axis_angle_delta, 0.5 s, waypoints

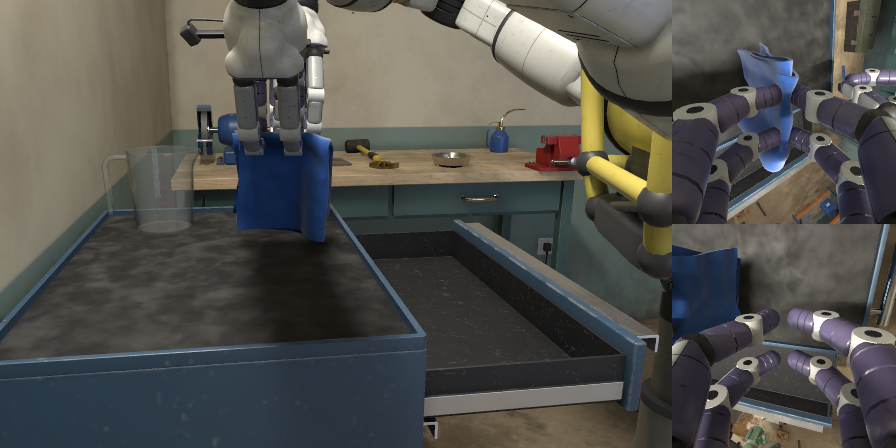R 664 -167 1121, -4 28 -96, 32 -91 -28, 8, tips 29 -16 234, 29 17 235, -29 17 234, -29 -17 234. L 653 6 1142, 8 -55 -83, 13 -82 56, 4, tips 30 16 233, 29 -13 231, -29 -14 232, -29 16 233. Camera 404 945 1242, 16 -96 -24, -99 -16 0

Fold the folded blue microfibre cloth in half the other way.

right position: 0.0 0.1 0.0; rotation: -0.87 0.25 0.42 0.1; index: 0.0 0.0 0.0; middle: 0.0 0.0 0.0; ring: 0.0 0.0 0.0
left position: -0.9 6.4 -3.3; rotation: -0.97 -0.23 0.05 1.3; gripper: 0.0; thumb: 0.0 -2.6 -1.3; index: 0.0 3.5 -1.9; middle: 0.0 3.4 -1.8; ring: 0.0 -3.8 -2.0
